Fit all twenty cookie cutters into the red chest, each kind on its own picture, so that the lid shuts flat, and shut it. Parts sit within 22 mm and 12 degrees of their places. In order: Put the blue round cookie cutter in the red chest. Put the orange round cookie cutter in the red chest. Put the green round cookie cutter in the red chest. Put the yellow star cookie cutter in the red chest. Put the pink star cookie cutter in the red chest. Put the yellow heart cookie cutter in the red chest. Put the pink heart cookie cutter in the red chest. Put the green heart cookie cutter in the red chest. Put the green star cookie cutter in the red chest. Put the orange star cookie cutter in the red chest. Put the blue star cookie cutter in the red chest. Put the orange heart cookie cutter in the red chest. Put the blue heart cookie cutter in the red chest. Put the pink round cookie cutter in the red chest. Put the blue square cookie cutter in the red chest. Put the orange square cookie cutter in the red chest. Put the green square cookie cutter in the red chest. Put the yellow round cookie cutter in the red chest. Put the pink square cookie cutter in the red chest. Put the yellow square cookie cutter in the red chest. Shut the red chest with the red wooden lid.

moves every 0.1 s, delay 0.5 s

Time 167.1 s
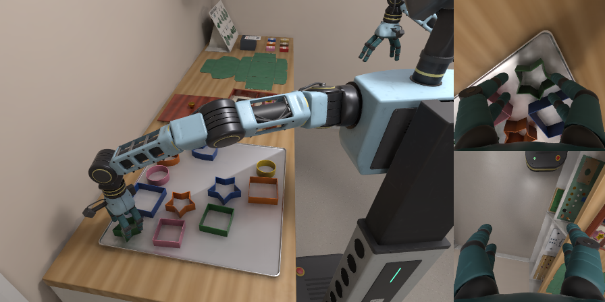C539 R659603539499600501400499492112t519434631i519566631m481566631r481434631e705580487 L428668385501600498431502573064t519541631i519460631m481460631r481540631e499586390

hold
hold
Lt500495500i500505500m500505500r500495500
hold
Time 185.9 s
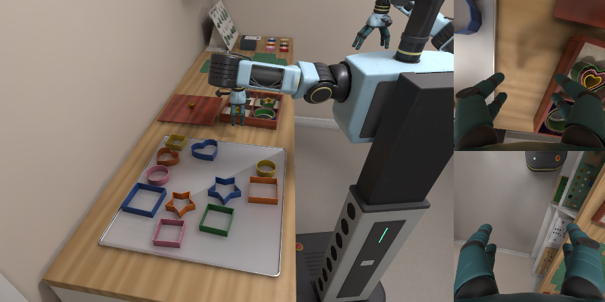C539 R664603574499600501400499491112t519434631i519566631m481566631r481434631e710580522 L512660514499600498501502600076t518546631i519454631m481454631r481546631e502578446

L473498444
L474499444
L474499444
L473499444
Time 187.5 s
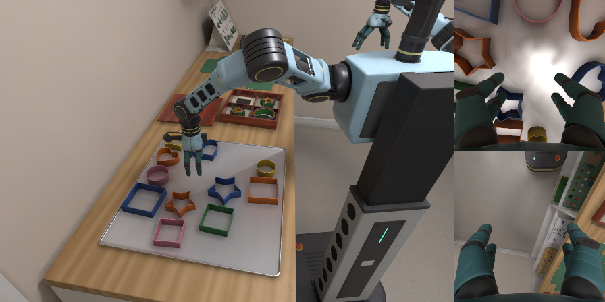C539 R664603574499600501400499491112t519434631i519566631m481566631r481434631e710580522 L473659438500600499498501600076t518546631i519454631m481454631r481546631e524555410

L493514475
L497515485
L500512492
L501507497
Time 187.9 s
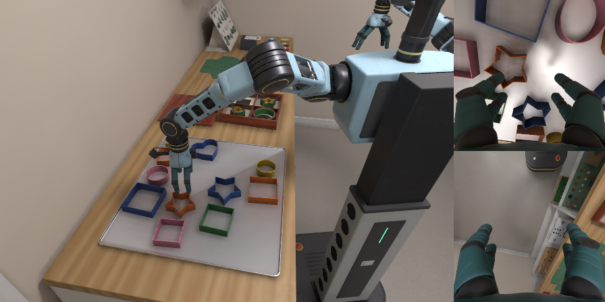C539 R664603574499600501400499491112t519434631i519566631m481566631r481434631e710580522 L466660419500600499497501600076t518546631i519454631m481454631r481546631e526559404

L501503498
hold
hold
hold
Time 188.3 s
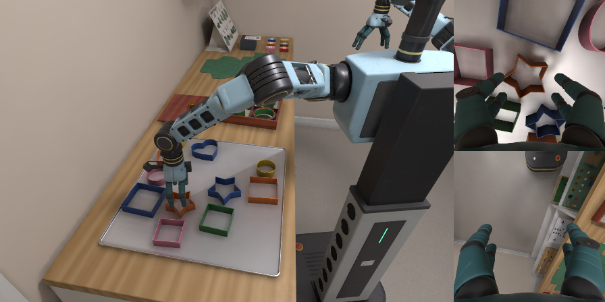C539 R664603574499600501400499491112t519434631i519566631m481566631r481434631e710580522 L463664411500600498497502600076t518546631i519454631m481454631r481546631e525565402

hold
hold
L502500500
hold
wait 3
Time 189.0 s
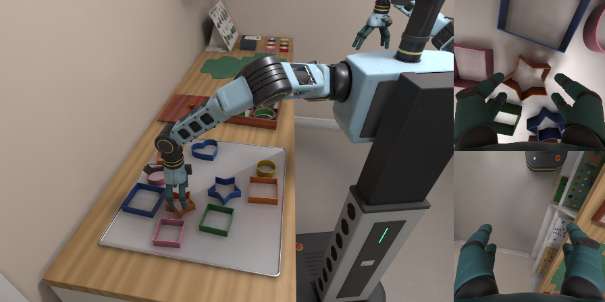C539 R664603574499600501400499491112t519434631i519566631m481566631r481434631e710580522 L463666410500600498497502600076t518546631i519454631m481454631r481546631e525566402

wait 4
L502501500
L502503500500499500500
L502507500
L501510500
L501512500
L501512500
L502509499
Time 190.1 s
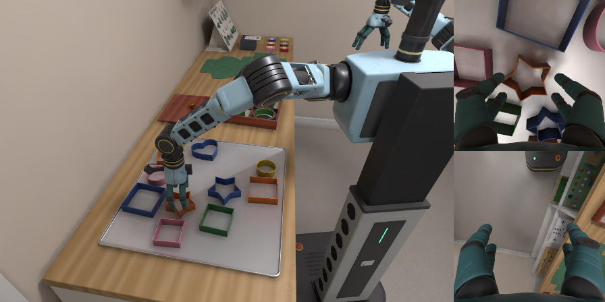C539 R664603574499600501400499491112t519434631i519566631m481566631r481434631e710580522 L463666410500600498497502600076t518546631i519454631m481454631r481546631e525566402

L502507499
hold
L501501499
hold
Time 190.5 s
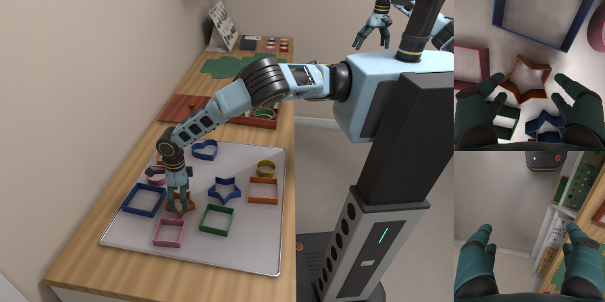C539 R664603574499600501400499491112t519434631i519566631m481566631r481434631e710580522 L464669411500600498496502600076t518546631i519454631m481454631r481546631e523567402

Lt500494500i500506500m500505500r500494500
hold
Lt500494500i500506500m500505500
Lt500495500i500506500m500505500r500495500
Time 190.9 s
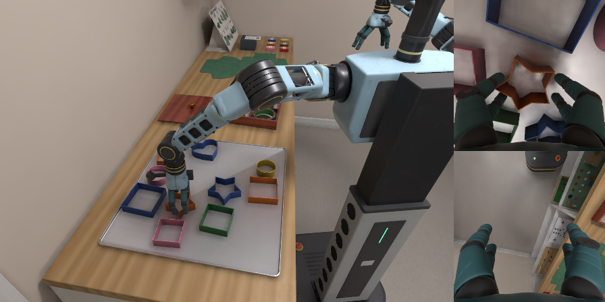C539 R664603574499600501400499491112t519434631i519566631m481566631r481434631e710580522 L464672411500600498496502600076t518546631i519454631m481454631r481546631e522569402

Lm500505500
Lt500496500i500506500m500506500r500494500
Lt500492500i500512499m500513499r500487499
Lt500488499i500518498m500518498r500481498
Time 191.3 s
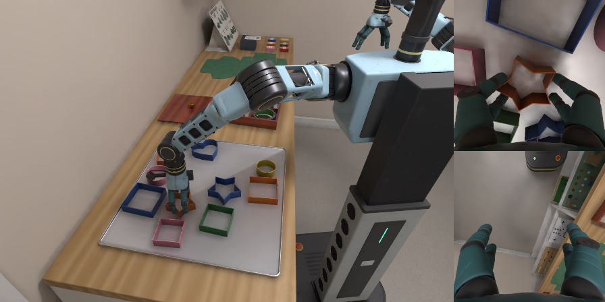C539 R664603574499600501400499491112t519434631i519566631m481566631r481434631e710580522 L464672411500600498496502600067t518541631i519458631m481457631r481542631e522569402

hold
Lt500490499m500516498r500484498
Lt500492500i500514499m500514499r500486499
Lt500493500i500513499m500512499r500488499
Li500512499m500511499r500489499
Lt501494499r500489499
Lt501493499
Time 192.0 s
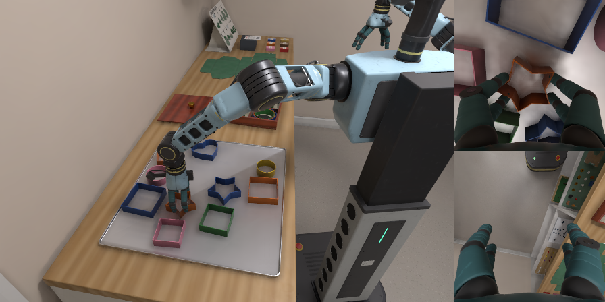C539 R664603574499600501400499491112t519434631i519566631m481566631r481434631e710580522 L464672411500600498496502600060t518538631i519461631m481461631r481538631e522569402

Le503505496
Le507511489
Le510518484
Le511521483
L501499499e510519486
L501496499
L501490500e506504494
L501482500i500511499
